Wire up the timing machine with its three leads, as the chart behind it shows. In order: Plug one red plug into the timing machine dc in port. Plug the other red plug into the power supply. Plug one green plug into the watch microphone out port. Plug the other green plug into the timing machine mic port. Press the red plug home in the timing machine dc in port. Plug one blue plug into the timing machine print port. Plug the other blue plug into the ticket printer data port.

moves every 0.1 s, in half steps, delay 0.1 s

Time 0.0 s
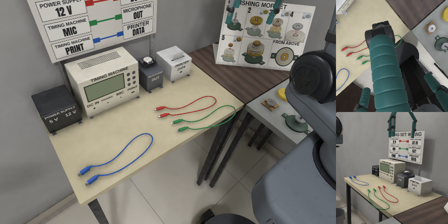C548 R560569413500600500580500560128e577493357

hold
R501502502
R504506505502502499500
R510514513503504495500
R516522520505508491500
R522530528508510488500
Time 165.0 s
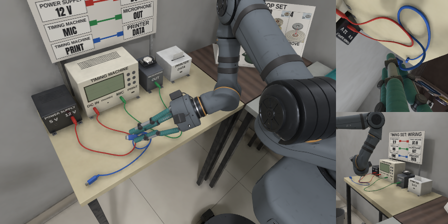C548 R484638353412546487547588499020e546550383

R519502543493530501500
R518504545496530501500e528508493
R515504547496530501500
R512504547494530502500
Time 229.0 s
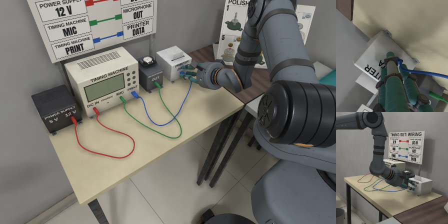C548 R527645441452550572526587457026e562549382

R503492495
R507484487
R511476481
R514474479
R518470478498500497500
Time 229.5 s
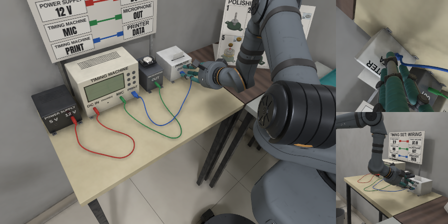C548 R529641438452550572526587458026e564545380

R521466475493498495500
R522462470489498493500
R525460470488498492540
R526458472485496491540
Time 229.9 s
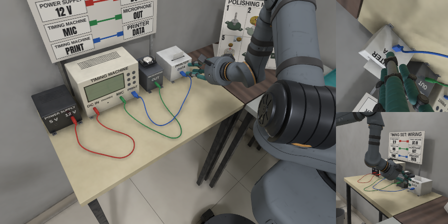C548 R533634432454556569530583453026e567532376

R527458473483496488540
R525456477483496488540
R523454477483496488540
R519456479483496488540
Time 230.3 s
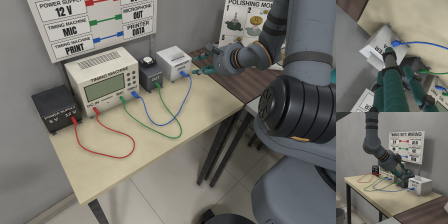C548 R539624427457567561538575445054e568515369

R519458482483498488540
R516462485483498488540
R513466487484496490540
R508472491485496491540
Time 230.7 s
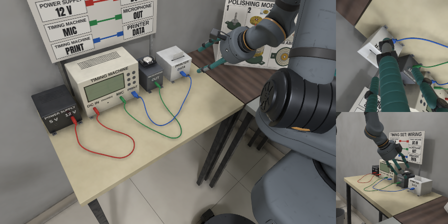C548 R542615423463577552545564438089e567503361

R509478495488498492534
hold
R503496500
hold
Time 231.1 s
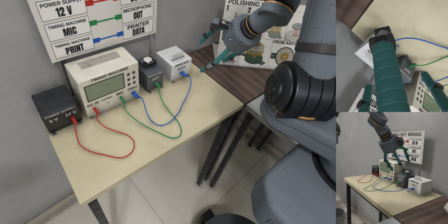C548 R544612422466582546549557434125e567499359

hold
hold
hold
hold
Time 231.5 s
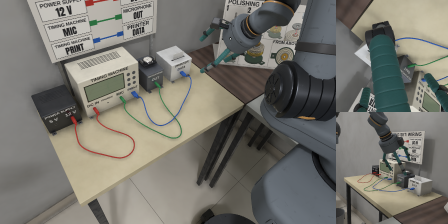C548 R544611422466582546549557434128e567499359

hold
hold
hold
hold
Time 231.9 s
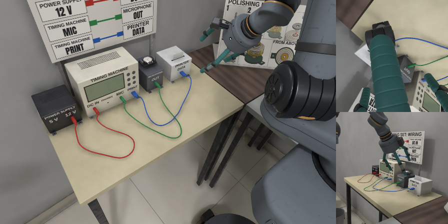C548 R544611422466582546549557434128e567499359

done
